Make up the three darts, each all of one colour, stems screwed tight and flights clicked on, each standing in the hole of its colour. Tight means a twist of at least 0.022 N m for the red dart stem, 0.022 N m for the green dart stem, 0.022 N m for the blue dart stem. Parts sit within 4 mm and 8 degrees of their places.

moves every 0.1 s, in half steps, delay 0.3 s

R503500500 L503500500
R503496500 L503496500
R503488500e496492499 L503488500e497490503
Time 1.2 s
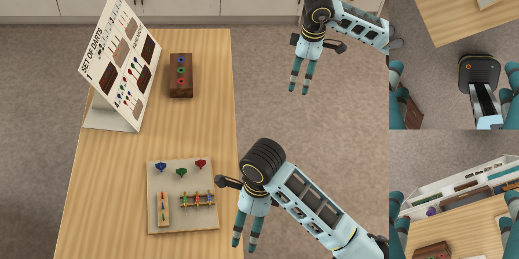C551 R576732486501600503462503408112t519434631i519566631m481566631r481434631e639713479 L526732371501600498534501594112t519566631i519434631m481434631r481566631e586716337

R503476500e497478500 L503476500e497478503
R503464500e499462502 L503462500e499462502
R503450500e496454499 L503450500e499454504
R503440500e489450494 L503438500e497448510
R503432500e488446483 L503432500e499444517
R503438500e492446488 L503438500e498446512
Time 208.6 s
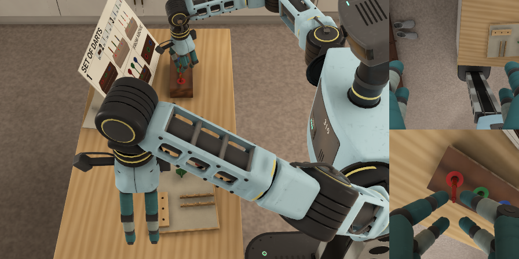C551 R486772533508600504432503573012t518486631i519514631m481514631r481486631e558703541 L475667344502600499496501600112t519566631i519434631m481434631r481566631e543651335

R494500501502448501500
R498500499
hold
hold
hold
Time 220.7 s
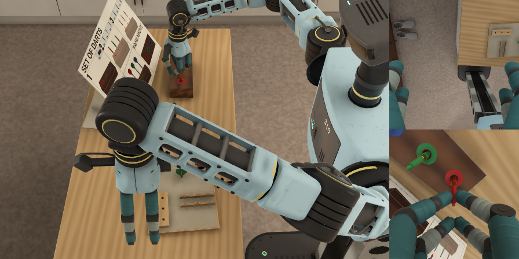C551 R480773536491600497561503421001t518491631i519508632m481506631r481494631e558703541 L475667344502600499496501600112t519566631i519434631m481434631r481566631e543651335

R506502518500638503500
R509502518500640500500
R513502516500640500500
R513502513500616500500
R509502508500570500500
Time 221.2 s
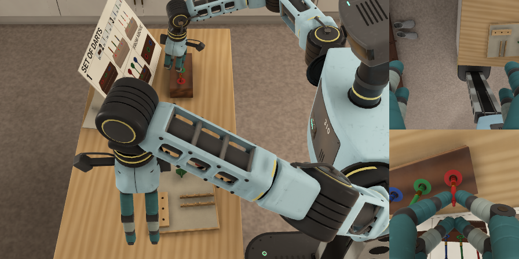C551 R483773538493600507463503407001t518491631i519508632m481506631r481494631e559703541 L475667344502600499496501600112t519566631i519434631m481434631r481566631e543651335

Rt501505498i499491496
R503502500502508501500
hold
hold
hold
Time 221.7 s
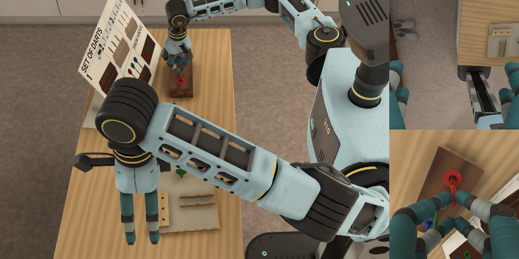C551 R485773537499600509411503455001t518491631i519508631m481506631r481494631e558704541 L475667344502600499496501600112t519566631i519434631m481434631r481566631e543651335

Rt500502499i500496498m500496498r500504498
Rt499500500i500500501m500501500r500501500
Rt500498500i500502500m500502500r500498500
Rt500496500i500504500m500504500r500496500
R503500500500500500500t501494500i500506499m500506500r500492500
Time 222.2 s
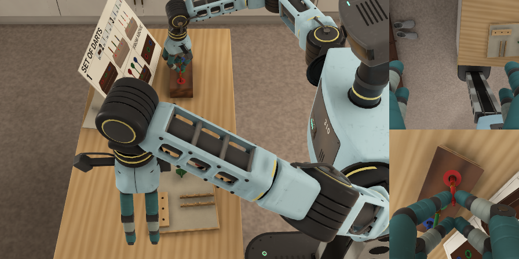C551 R485773537498600510410503456001t518491631i519508631m481506631r481494631e558704541 L475667344502600499496501600112t519566631i519434631m481434631r481566631e543651335

Rt501496500
Rt501499500i500503500r500496500
hold
R498496496500476500500t500501500
R493492492500436500500i500499500e496492502
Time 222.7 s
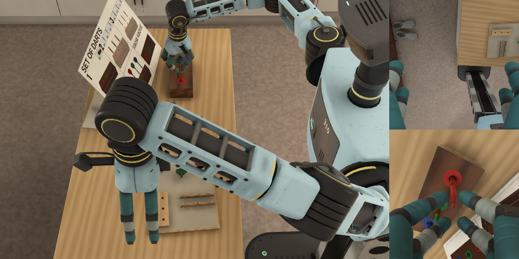C551 R485774537499600510410503456013t518485631i519514631m481512631r481488631e558704541 L475667344502600499496501600112t519566631i519434631m481434631r481566631e543651335

R490490490500398500500
R488490486500378500500
R493492484500372500500
R495496481500372500500
R501498480500372500500
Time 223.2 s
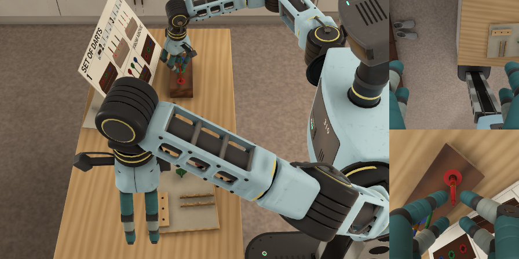C551 R484773538496600509428503431012t519486631i519514631m481514631r481486631e558703541 L475667344502600499496501600112t519566631i519434631m481434631r481566631e543651335

R503498480500372500500
R508496481500370500500
R512498482500370500500
R514500483500370500500
R516500487500372500500
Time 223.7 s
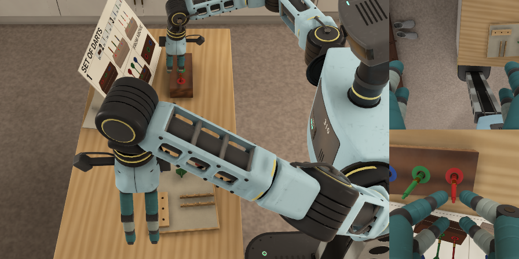C551 R480772538491600502515503401012t519486631i519514631m481514631r481486631e558703541 L475667344502600499496501600112t519566631i519434631m481434631r481566631e543651335

R517504488500372500500
R520510491500372500500e494496501
R519512495500384500500
R517512498500406500500
R513508500500436500500
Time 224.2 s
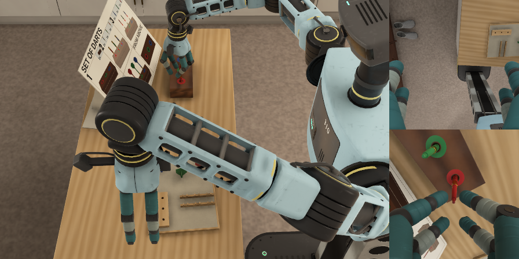C551 R479772535494600493590503457012t519486631i519514631m481514631r481486631e558704541 L475667344502600499496501600112t519566631i519434631m481434631r481566631e543651335

hold
hold
hold
hold
Rt500505500i500495500m500494500r500506500
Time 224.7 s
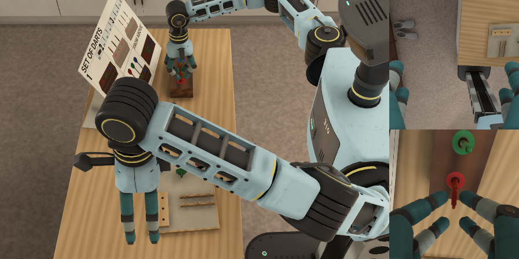C551 R480775533499600491598503520012t519486631i519514631m481514631r481486631e558703541 L475667344502600499496501600112t519566631i519434631m481434631r481566631e543651335

hold
Rt500505500i500495500m500494500r500506500
Rt500505500i500494500m500494500r500506500
R503498497t500502499i500496498m500496498r500504498
R505500497t500504498i500493497m500494497r500506497
Ri500493496
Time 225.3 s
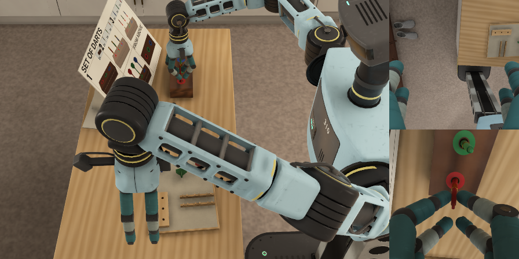C551 R480775533499600491598503521004t519490631i519510632m481509631r481491631e558703541 L475667344502600499496501600112t519566631i519434631m481434631r481566631e543651335

Rt500506498i500491497m500493497r500507497
hold
hold
R501502498500506500500t500511495i500484492m500486493r500514493
R498508499500516500500t500518491i500473484m500475485r500525485
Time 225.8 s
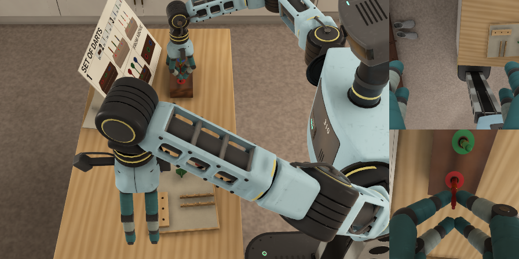C551 R480775532499600491598503521002t519491631i519509631m481506631r481494631e558703541 L475667344502600499496501600112t519566631i519434631m481434631r481566631e543651335

R496508499500540500500t500523487i500466477m500469478r500531478
R493508499500562500500m500469478r500531478
R490508502500578500500
R489508504500584500500
R489508504500586500500
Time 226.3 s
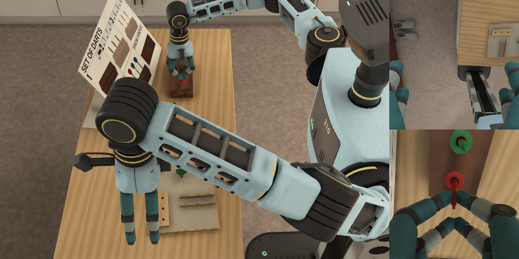C551 R480775533498600491600503507000t518493630i519508631m481505630r481495630e558704541 L475667344502600499496501600112t519566631i519434631m481434631r481566631e543651335

R491508505499586502500
R489508507499588502500
R491508508499584502500
R495508506497560500500
R497508503497532500500
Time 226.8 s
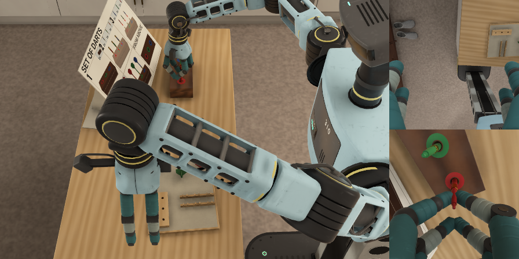C551 R479776535494600494588503453000t518493630i519508631m481505630r481495630e558704541 L475667343502600499496501600112t519566631i519434631m481434631r481566631e543651335

hold
hold
hold
R504502498
R504498498t501516492i500474485m500476485r500524485
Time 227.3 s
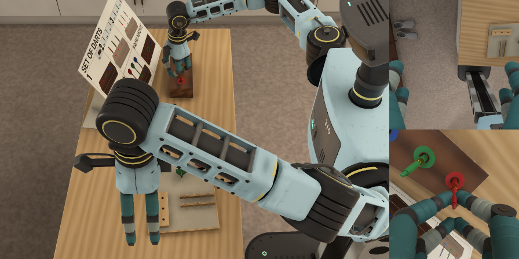C551 R480776536492600497563503422000t518493630i519508631m481505630r481495630e558704541 L475667343502600499496501600112t519566631i519434631m481434631r481566631e543651335

Rt500506498i500491496m500491496r500509496
R503498500t500499500i500501500m500501500r500499500
Rt500497500i500503500m500503500r500497500
Rt500495500i500504500m500505500r500495500
Rt500494500i500505500m500506500r500493500
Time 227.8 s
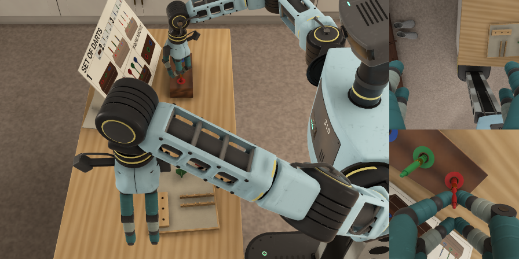C551 R480775536492600497563503422000t518492631i519508631m481505630r481495630e558704541 L475667344502600499496501600112t519566631i519434631m481434631r481566631e543651335

Rm500506500
Rt500498500i500502500
R501496498r500498500
R501482498
R503462497
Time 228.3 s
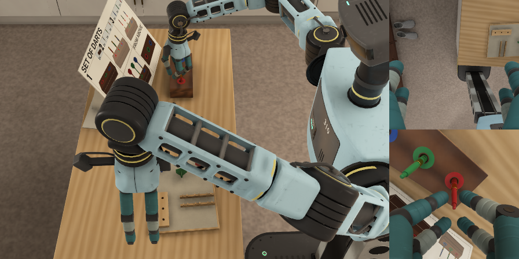C551 R480775536492600496563502422013t518486631i519514631m481512631r481488631e558704541 L475667344502600499496501600112t519566631i519434631m481434631r481566631e543651335

R502434494
R501412486r500499500
R498398468501498498500
R494396444503496497500t500499500i500501500m500501500r500499500e479478494 Le497502503
R487408410503494497500
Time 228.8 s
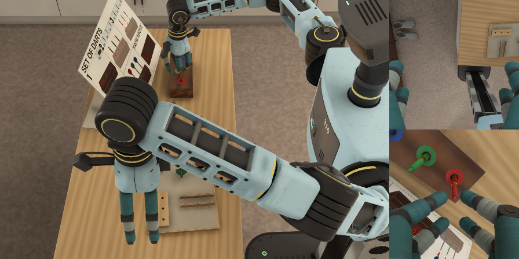C551 R480768536491600496563503422013t518485631i519515631m481514631r481486631e560702542 L475667344502600499496501600112t519566631i519434631m481434631r481566631e543651335

R484424382503492497500m500502500r500499500
R480448361503492497500i500501500r500499500
R479468350503492497500t500499500i500501500r500498500
R479484344503492497500
R478492342503492497500t500498500i500502500m500501500e410488443
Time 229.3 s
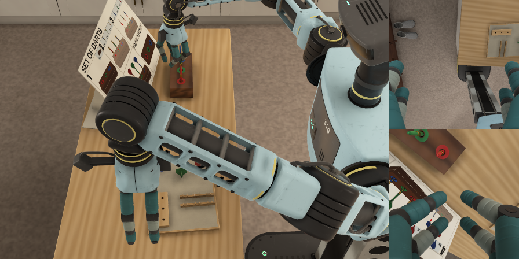C551 R477749520492600498566503425015t518484631i519516631m481516631r481485631e552698539 L475667344502600499496501600112t519566631i519434631m481434631r481566631e543651335

R478498342503492497500r500499500e410484433
R478504342501492498500m500502500r500499500
R479516344501492498500r500499500
R478530349501492498500t500499500i500501500r500499500
R481550364501494498500
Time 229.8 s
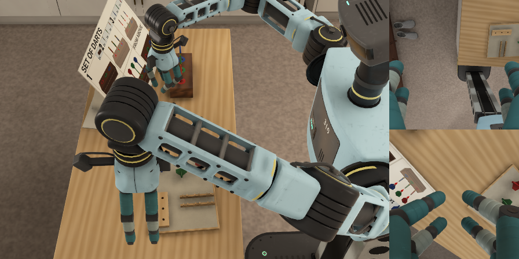C551 R472746486495600500570504429019t518482631i519517631m481517631r481483631e533696526 L475667344502600499496501600112t519566631i519434631m481434631r481566631e543651335

R486564383500494500500
R492572414500496500500
R495572439r500499500
R497572462499498502500
R498574473
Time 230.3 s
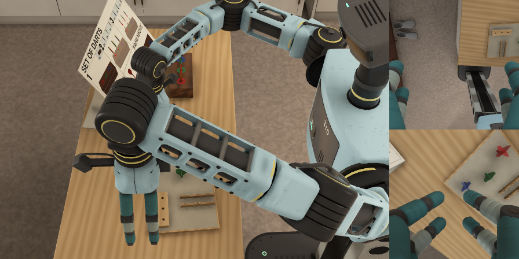C551 R467755457497600502574503432021t518481631i519518632m481518631r481482631e519699508 L475667343502600499496501600112t519566631i519434631m481434631r481566631e543651335

R498578483499498502500
R500578487
R499568492500498500500
R501556496
R500538497
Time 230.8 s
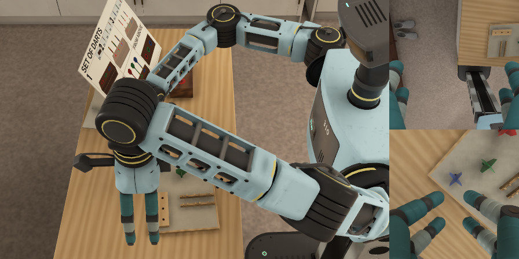C551 R466771448497600502575503433021t518481631i519519632m481518631r481481631e516706502 L475667344502600499496501600112t519566631i519434631m481434631r481566631e543651335

R503524500
hold
R502504501
hold
hold
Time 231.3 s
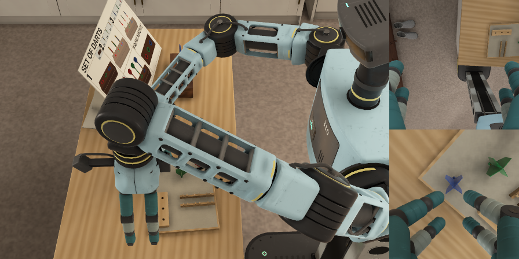C551 R466781447498600502575503434021t518481631i519519632m481518631r481481631e516709500 L475667344502600499496501600112t519566631i519434631m481434631r481566631e543651335

hold
hold
hold
R503498503
R503498505
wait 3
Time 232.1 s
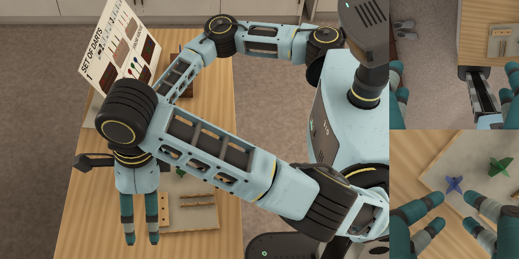C551 R466781447497600502575503434021t518481631i519519632m481518631r481481631e516710500 L475667343502600499496501600112t519566631i519434631m481434631r481566631e543651335

R504514501
R504530501500502500500
R504540501
R503538500
R503530500
R504522501
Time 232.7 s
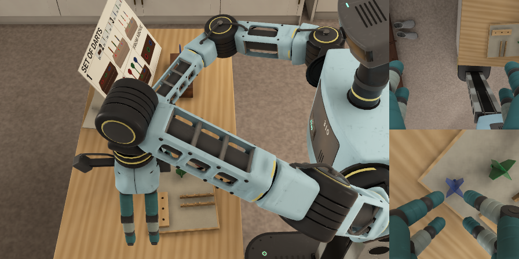C551 R466784448498600502575503434021t518481631i519519632m481518631r481481631e516711500 L475667343502600499496501600112t519566631i519434631m481434631r481566631e543651335

R503510503499500502500
R502504501
R502500501
hold
hold
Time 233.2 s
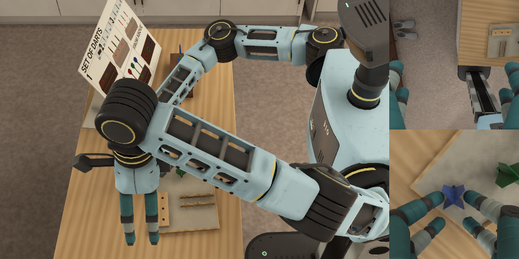C551 R467790448498600502574503433021t518481631i519519632m481518631r481481631e516714499 L475667343502600499496501600112t519566631i519434631m481434631r481566631e543651335

Rt500504500i500494500m500495500r500505500
hold
Rt500505500i500494500r500505500
Rt500505500i500494499m500495500r500505500
Rt500505500i500494499m500495500r500505500
Rt500505500i500494500m500495500r500505500
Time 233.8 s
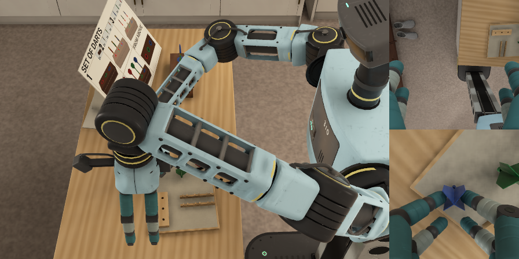C551 R467790448497600502574503433012t518485631i519513632m481514631r481485631e516714499 L475667344502600499496501600112t519566631i519434631m481434631r481566631e543651335

Rt501500500i500499500m500495500r500505500
Rm500495500r500505500
Ri500500499m500495500r500505500
Rt500505498i500493497m500497498r500504498
Rm500497498
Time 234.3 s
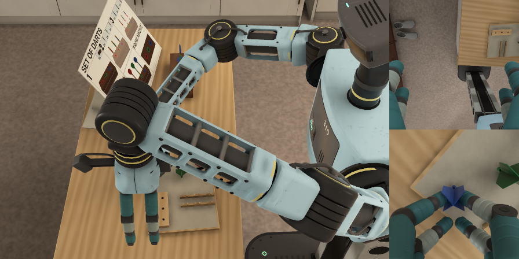C551 R467790448497600502574503433006t519488631i519511632m481508631r481491631e516714499 L475667343502600499496501600112t519566631i519434631m481434631r481566631e543651335

hold
hold
R502488501
R502472501
R502440504500504500500
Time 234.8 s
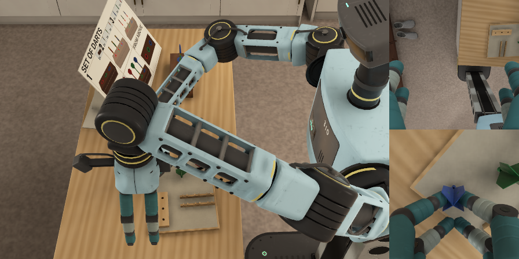C551 R467790448497600502574503433005t519489631i519510631m481507631r481493631e516714499 L475667344502600499496501600112t519566631i519434631m481434631r481566631e543651335

R502412510500508500500e500454516
R504392524500514500500
R506386541500518500500
R509394569501524498500
R509406597500530497500
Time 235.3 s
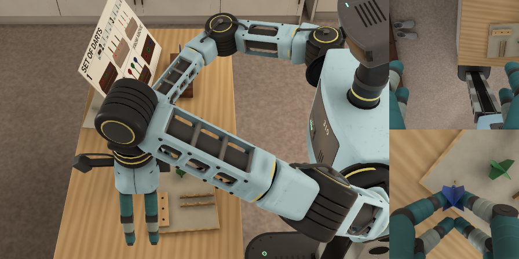C551 R467780449497600502573503431005t519489631i519510631m481506631r481493631e516710501 L475667344502600499496501600112t519566631i519434631m481434631r481566631e543651335

R512430625500536497500
R513452644498540499500
R515472653501542498500
R517486657501542498500
R517494657501540498500
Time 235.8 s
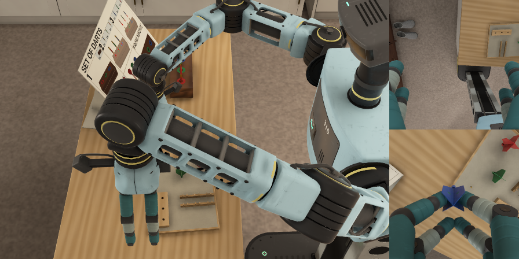C551 R469759470497600502554503416004t519489631i519510631m481506631r481493631e526699518 L475667344502600499496501600112t519566631i519434631m481434631r481566631e543651334

R516500656501540498500
R516500656501540498500
R517500657501542498500
R519498656501540498500
R521500656503540500500
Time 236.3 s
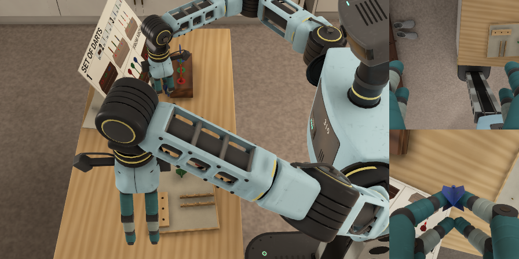C551 R473757500498600502529502404004t519489631i519510631m481506631r481493631e538700531 L475667344502600499496501600112t519566631i519434631m481434631r481566631e543651335

R520500654503540500500
R520500654503540500500
R520500654502540501500i501494498e515494507 Le496504502
R520500652502540501500i501494498
R517500632503536500500i501494498
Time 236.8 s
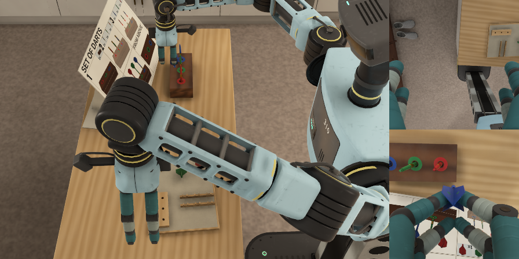C551 R477757534500600502499502400004t519489631i519510631m481506630r481493631e550701538 L475667344502600499496501600112t519566631i519434631m481434631r481566631e543651335

R515498609503530500500i501494498
R510498574503520500500i501494498
R507496546503512500500i501494498
Ri502494498
R502498507i502494498
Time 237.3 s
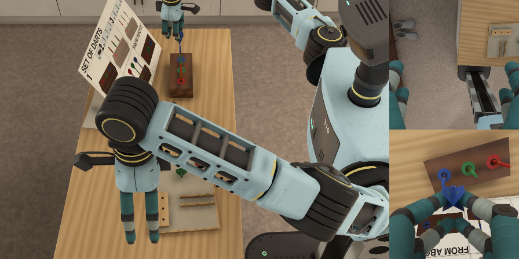C551 R481757564501600502472502404004t519489631i519509631m481506630r481493631e551700538 L475667344502600499496501600112t519566631i519434631m481434631r481566631e543651334

R501498498502502501500i502494498
Ri502494498
R503498497502500501500i502494498
Ri502494498
Ri502494498
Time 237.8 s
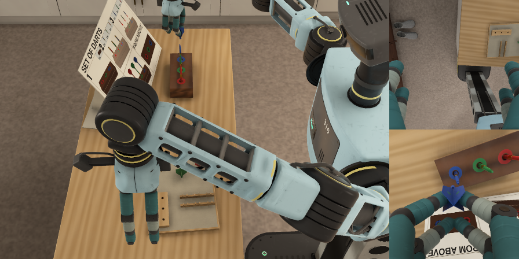C551 R482757566501600502469503405004t519489631i519509631m481506630r481493631e550700538 L475667344502600499496501600112t519566631i519434631m481434631r481566631e543651334

Ri502494497
R502502494502500501500i502494497
R500508490503500503500i502494497
R500512487i502494498
R500514487503500503500i502494498
R500512490503500503500i502494498
